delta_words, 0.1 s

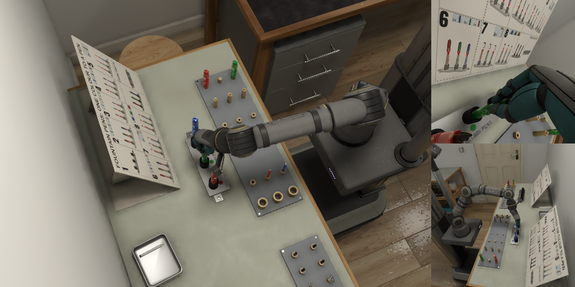R 6 1182 541, 0 100 0, -74 0 67, 2, tips 13 31 104, 18 42 105, 4 49 105. Base. Camera 2148, 3 90 43, 100 -3 0

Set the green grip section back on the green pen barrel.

R down 2 away 1 cw 21 close 2t500512496i499496498m500491496 B500500500
